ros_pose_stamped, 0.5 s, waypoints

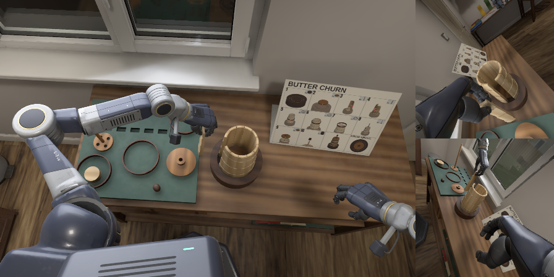R 404 -340 352, 0 0 -100, 57 82 0, 32, tips 15 23 124, 24 70 126, 6 70 125, -10 40 66, -22 38 59. L 489 128 292, 0 0 -100, -50 87 1, 4, tips 15 -37 125, 24 -56 126, 7 -57 125, -10 -42 56, -22 -41 51. Base. Camera 123 -34 1195, 36 14 -92, 38 -93 0
right_pose: {position: {x: 0.4039, y: -0.3400, z: 0.3523}, orientation: {x: -0.301, y: -0.954, z: 0.001, w: 0.002}}
right_gripper: {position: 0.0318}
right_thumb: {thumb_x: 0.0148, thumb_y: 0.0233, thumb_z: 0.1245}
right_index: {index_x: 0.0241, index_y: 0.0704, index_z: 0.1259}
right_middle: {middle_x: 0.0062, middle_y: 0.0699, middle_z: 0.1250}
right_ring: {ring_x: -0.0100, ring_y: 0.0399, ring_z: 0.0659}
right_little: {little_x: -0.0217, little_y: 0.0385, little_z: 0.0595}
left_pose: {position: {x: 0.4892, y: 0.1281, z: 0.2921}, orientation: {x: 0.257, y: -0.966, z: -0.002, w: 0.000}}
left_gripper: {position: 0.0045}
left_thumb: {thumb_x: 0.0146, thumb_y: -0.0373, thumb_z: 0.1248}
left_index: {index_x: 0.0240, index_y: -0.0562, index_z: 0.1263}
left_middle: {middle_x: 0.0068, middle_y: -0.0572, middle_z: 0.1253}
left_ring: {ring_x: -0.0099, ring_y: -0.0425, ring_z: 0.0562}
left_little: {little_x: -0.0216, little_y: -0.0414, little_z: 0.0512}
base: {forward: 0.0000, left: 0.0000, turn_left: 0.000}

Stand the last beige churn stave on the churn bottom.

right_pose: {position: {x: 0.4042, y: -0.3409, z: 0.3521}, orientation: {x: -0.301, y: -0.954, z: 0.001, w: 0.002}}
right_thumb: {thumb_x: 0.0149, thumb_y: 0.0229, thumb_z: 0.1244}
right_index: {index_x: 0.0233, index_y: 0.0713, index_z: 0.1259}
right_middle: {middle_x: 0.0062, middle_y: 0.0694, middle_z: 0.1249}
right_ring: {ring_x: -0.0100, ring_y: 0.0398, ring_z: 0.0659}
right_little: {little_x: -0.0215, little_y: 0.0385, little_z: 0.0595}
left_pose: {position: {x: 0.4897, y: 0.0717, z: 0.2838}, orientation: {x: 0.206, y: -0.979, z: 0.000, w: 0.001}}
left_gripper: {position: 0.0000}
left_thumb: {thumb_x: 0.0184, thumb_y: -0.0613, thumb_z: 0.1148}
left_index: {index_x: 0.0211, index_y: -0.0428, index_z: 0.1210}
left_middle: {middle_x: 0.0057, middle_y: -0.0465, middle_z: 0.1198}
left_ring: {ring_x: -0.0100, ring_y: -0.0427, ring_z: 0.0558}
left_little: {little_x: -0.0210, little_y: -0.0405, little_z: 0.0520}
